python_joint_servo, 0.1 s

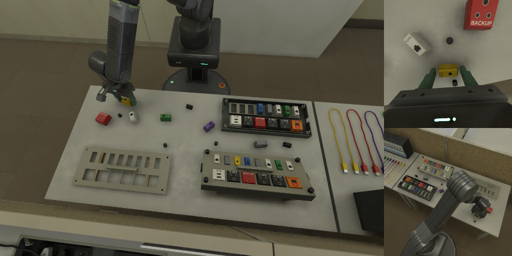R joints 28 47 98 0 36 -17, 424 -269 746, -1 0 -100, -19 -98 0, 61. Torso joints 380. Base. Camera 843 76 1430, -41 -6 -91, -10 99 -2
arm.servo_j([0.492, 0.815, 1.704, -0.002, 0.626, -0.299])
arm.gripper.move(0.061)
torso.move(0.380)
base.move(0.000, 0.000, 0.000)

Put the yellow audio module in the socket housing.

arm.servo_j([0.489, 0.815, 1.704, -0.002, 0.628, -0.298])
arm.gripper.move(0.032)
